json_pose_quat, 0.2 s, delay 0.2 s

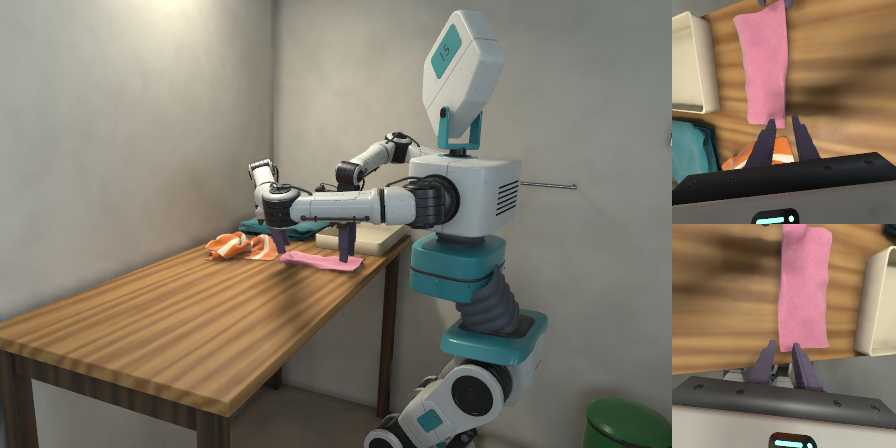R 367 36 862, 13 -23 -96, 8 -97 25, 31. L 562 93 865, 0 -39 -92, -33 87 -36, 30. Base. Camera -400 1242 1290, 54 -81 -23, -82 -56 4
{"right": {"position": [0.367, 0.036, 0.862], "rotation": [0.122, 0.989, 0.050, 0.061], "gripper": 0.031}, "left": {"position": [0.562, 0.093, 0.865], "rotation": [0.033, 0.165, -0.966, 0.194], "gripper": 0.030}, "base": [0.000, 0.000, 0.000]}

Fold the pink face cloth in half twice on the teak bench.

{"right": {"position": [0.378, 0.017, 0.865], "rotation": [0.080, 0.993, -0.061, 0.058], "gripper": 0.037}, "left": {"position": [0.555, 0.092, 0.869], "rotation": [0.045, 0.267, -0.945, 0.185], "gripper": 0.037}}
